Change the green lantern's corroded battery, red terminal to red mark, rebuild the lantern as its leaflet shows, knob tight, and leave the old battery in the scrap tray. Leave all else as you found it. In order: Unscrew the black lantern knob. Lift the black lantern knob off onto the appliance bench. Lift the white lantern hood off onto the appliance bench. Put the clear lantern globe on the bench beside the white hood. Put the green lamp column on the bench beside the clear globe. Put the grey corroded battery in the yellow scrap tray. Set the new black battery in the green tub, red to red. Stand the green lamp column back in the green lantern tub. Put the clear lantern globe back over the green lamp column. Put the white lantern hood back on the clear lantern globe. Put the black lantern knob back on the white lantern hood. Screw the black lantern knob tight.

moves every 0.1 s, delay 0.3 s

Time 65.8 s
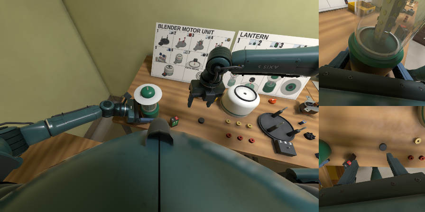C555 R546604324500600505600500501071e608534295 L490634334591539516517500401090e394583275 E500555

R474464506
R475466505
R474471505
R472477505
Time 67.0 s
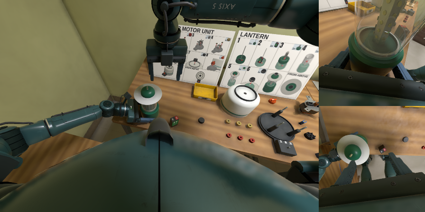C555 R508574330500600505600500501081e575520310 L490634334591539516517500401090e394583275 E500555

R483510501
R491514500
R497517499
R500518499
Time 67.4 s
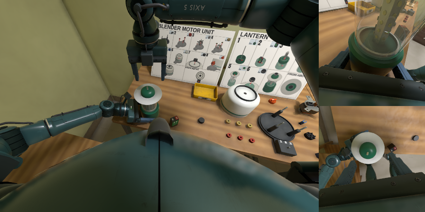C555 R497575331500600504600500501081e563521312 L490634334591539516517500401090e394583275 E500555

R501518499e500505501
R501519500
R500520500
R500519499
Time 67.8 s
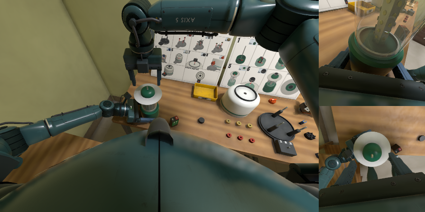C555 R493581331500600505600500501081e561524313 L490634334591539516517500401090e394583275 E500555

R500514500
R500509500
R500504500
hold
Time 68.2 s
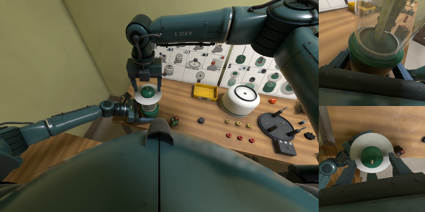C555 R493589331500600505600500501081e560528314 L490634334591539516517500401090e394583275 E500555

hold
R500500500500500500495
hold
R500500500500500500495
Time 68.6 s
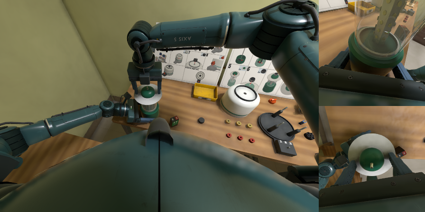C555 R493593331500600505600500501081e560529314 L490634334591539516517500401090e394583275 E500555

hold
R500499500500500500495
hold
R500500500500500500495
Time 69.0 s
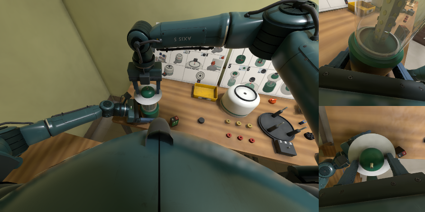C555 R493593331500600505600500501072e560529314 L490634334591539516517500401090e394583275 E500555

hold
R500500500500500500495
hold
R500500500500500500495
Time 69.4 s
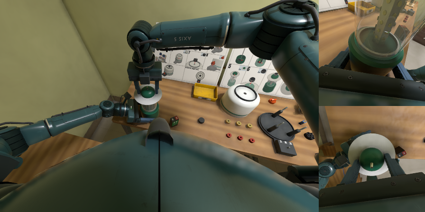C555 R493593331500600505600500501062e560529314 L490634334591539516517500401090e394583275 E500555

hold
hold
hold
R500496500500500500505
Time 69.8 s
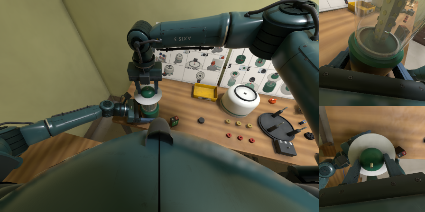C555 R493593331500600505600500501056e560529314 L490634334591539516517500401090e394583275 E500555

R500492500
R500488500
R500485499
R501483500
R501484500
R500484500
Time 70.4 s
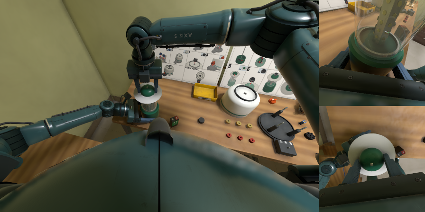C555 R493590331500600505600500501056e561527314 L490634334591539516517500401090e394583275 E500555

R500485500
R501485500
R501485500
R500488500
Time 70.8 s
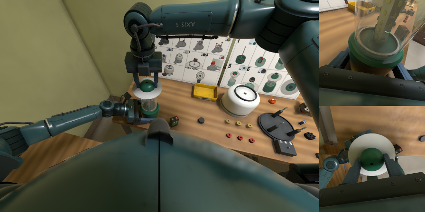C555 R493583331500600505600500501056e561524313 L490634334591539516517500401090e394583275 E500555

R499493501
hold
hold
hold
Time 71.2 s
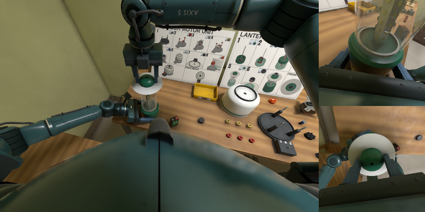C555 R494577331500600505600500501056e561521313 L490634334591539516517500401090e394583275 E500555

R509501501
R519502504
R528502507
R534501508
R537501509
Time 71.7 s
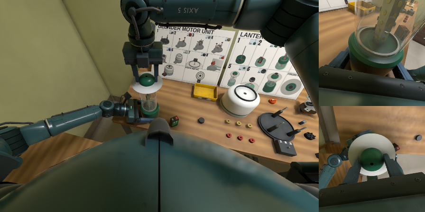C555 R495576331500600505600500501056e562521312 L490634334591539516517500401090e394583275 E500555

R537501510
R535502510e528500492
R534505509e526502492
R529512508e522505493
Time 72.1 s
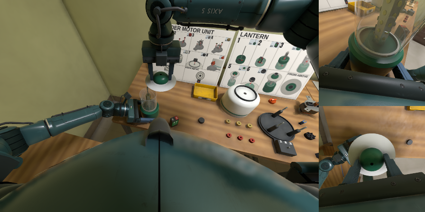C555 R506577334500600505600500501056e575522311 L490634334591539516517500401090e394583275 E500555

R523521507
R517530505
R511536504
R508541502
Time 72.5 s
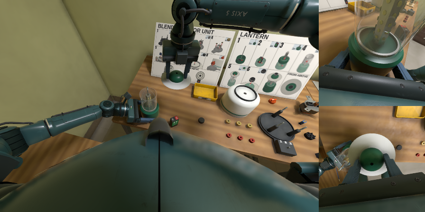C555 R523579338500600505600500501056e586523308 L490634334591539516517500401090e394583275 E500555

R507543502
R508543502
R509541502
R508538502
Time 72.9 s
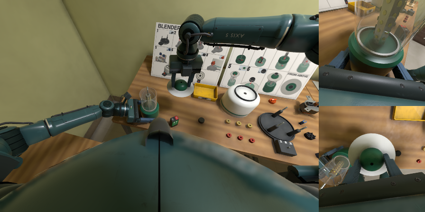C555 R528594340500600504600500501056e589531307 L490634334591539516517500401090e394583275 E500555

R506536502
R504531501
R502526501
R500521500
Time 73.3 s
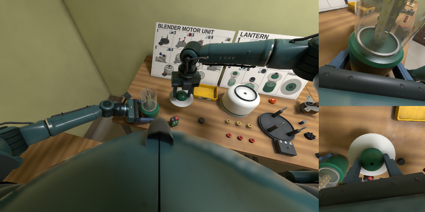C555 R532611341500600504600500501056e590540307 L490634334591539516517500401090e394583275 E500555

R499519500e495507501
R499517500e495507501
R500517500e497507500
R501514499
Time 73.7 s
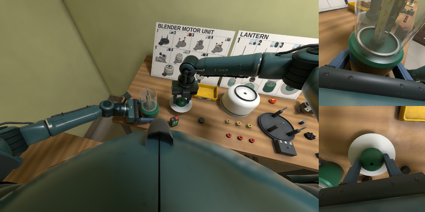C555 R533625341500600505600500501056e589546307 L490634334591539516517500401090e394583275 E500555

R500509499
hold
R500502500
hold
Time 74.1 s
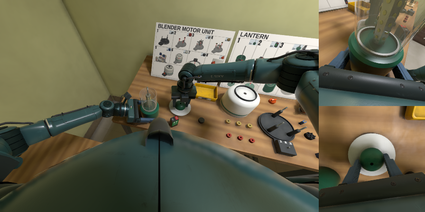C555 R533632341500600505600500501056e587549307 L490634334591539516517500401090e394583275 E500555

hold
R500502500500500500519
hold
hold
hold
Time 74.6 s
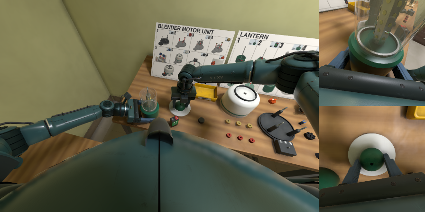C555 R533633341500600505600500501056e587549307 L490634334591539516517500401090e394583275 E500555

hold
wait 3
R500491500500500500503
R501482501500500500508
R501474501
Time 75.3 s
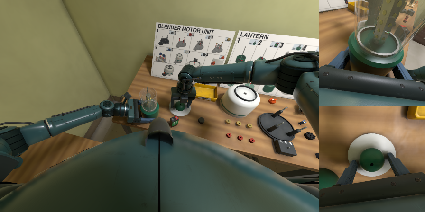C555 R533633341500600505600500501075e587550307 L490634334591539516517500401090e394583275 E500555

R501469499500501500503
R499463499500502500500
R497458499500504500500
R494456500499506500500
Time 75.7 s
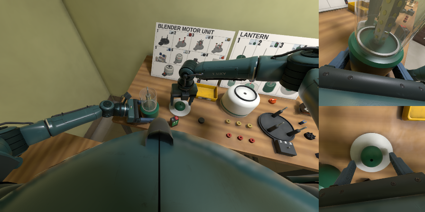C555 R533626341500600505600500501083e588546307 L490634334591539516517500401090e394583275 E500555

R491455500499507500503
R490456499500507500500
R490457498500507500500
R491458497500508500500e496478500
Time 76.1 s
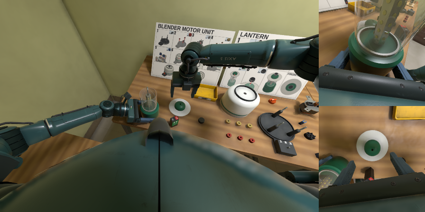C555 R532611341500600505600500497086e591538307 L490634334591539516517500401090e394583275 E500555

R492459497500508500503e494476500
R491462497499507500500
R487468496499507500500
R480479494500506500500
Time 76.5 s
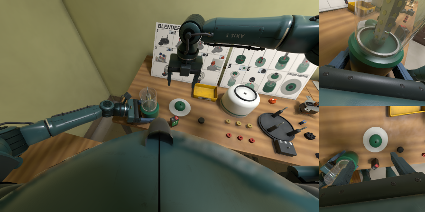C555 R528592340500600505599500486089e589529307 L490634334591539516517500401090e394583275 E500555

R474489493500506500500
R469497493500505500500
R467501493500505500500
R467503491500505500500
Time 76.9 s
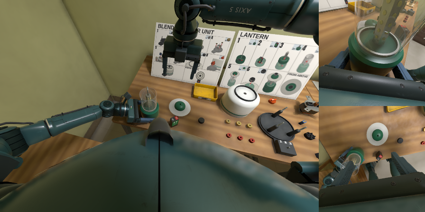C555 R522577338501600505597500475092e585521308 L490634334591539516517500401090e394583275 E500555

R467504491500505500500
R467504492500504500500
R469505494500504501500
R476509496500503501500
